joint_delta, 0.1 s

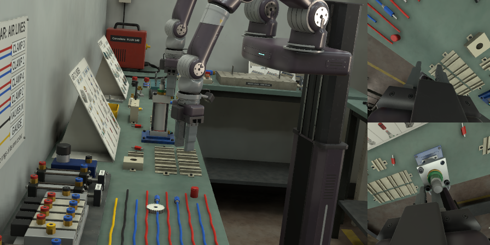R joints -16 32 39 90 0 19 36, 415 -87 183, 0 0 -100, -34 -94 0, 17. L joints 20 56 29 70 0 25 -1, 473 339 111, 0 0 -100, 34 -94 0, 39. Torso joints 925. Base. Camera 930 1868 543, -27 -93 -22, -96 26 9

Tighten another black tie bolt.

R498502498497499504627485 L500499500500500500500500
